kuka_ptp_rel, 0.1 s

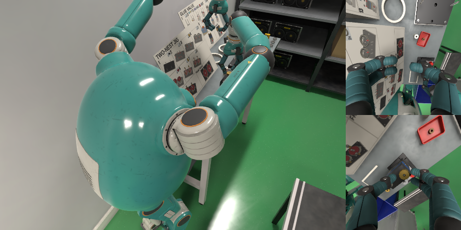R joints 109 13 -77 50 99 -90 77, 522 93 998, -1 2 -100, 95 -30 -1, 30, tips 0 -24 146, 12 23 147, -12 24 147. L joints 119 54 -102 56 -61 92 -45, 587 264 1111, -1 0 -100, 37 -93 0, 23, tips 0 21 129, 12 -19 130, -12 -19 130. Torso joints 474. Base. Camera -222 -502 1619, 40 59 -70, 80 -60 -4

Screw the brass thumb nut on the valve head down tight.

R: PTP_REL {A1 -0.08, A2 -0.27, A3 0.56, A4 -0.36, A5 -0.68, A6 -0.75, A7 -11.78}
R: GRIP(31.1)
R: SET_thumb({thumb_x 0.0, thumb_y -1.0, thumb_z -0.3})
L: PTP_REL {A1 0.05, A2 0.03, A3 0.00, A4 0.04, A5 0.00, A6 0.01, A7 0.02}
L: GRIP(22.2)
